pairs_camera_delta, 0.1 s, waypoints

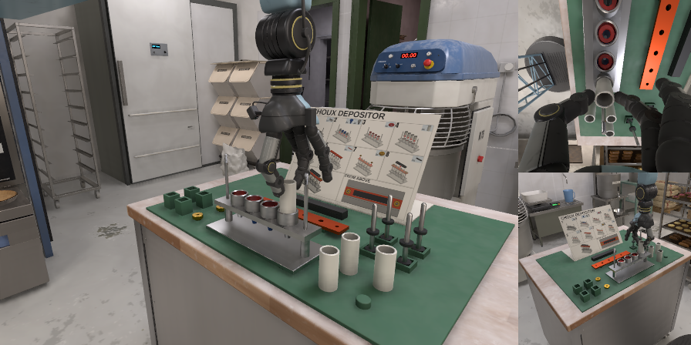R 59 19 661, 4 96 29, 72 -23 65, 31, tips 0 -28 176, 30 95 176, 0 26 178, -30 94 176. Camera 1277, -2 -96 -28

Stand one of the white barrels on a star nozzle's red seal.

position x=+0 y=+0 z=+0 rotation rx=-0.1 ry=-0.2 rz=+0.7 grip=+2 thumb thumb_x=+0 thumb_y=-1 thumb_z=+0 index index_x=+0 index_y=+1 index_z=+0 middle middle_x=+0 middle_y=+1 middle_z=+0 ring ring_x=+0 ring_y=+0 ring_z=+0
